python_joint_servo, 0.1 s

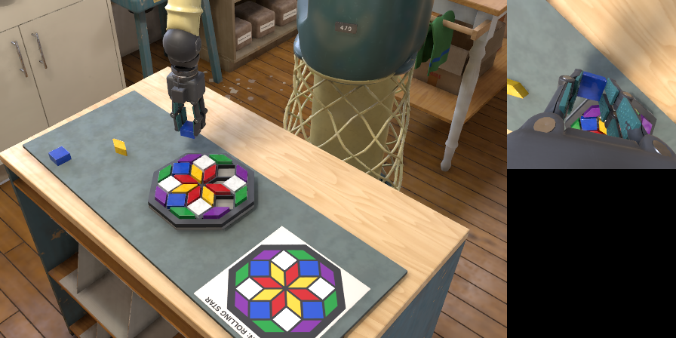R joints 148 9 -7 127 -12 -21 3, 569 -317 92, -1 -1 -100, 5 100 -1, 40. Torso joints 655. Base. Camera 1649 229 987, -71 -25 -66, -32 95 -1
arm.servo_j([2.590, 0.157, -0.124, 2.224, -0.215, -0.363, 0.060])
arm.gripper.move(0.040)
torso.move(0.655)
base.move(0.000, 0.000, 0.000)

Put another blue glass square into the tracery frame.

arm.servo_j([2.561, 0.138, -0.027, 2.171, -0.253, -0.396, 0.060])
arm.gripper.move(0.034)
torso.move(0.654)
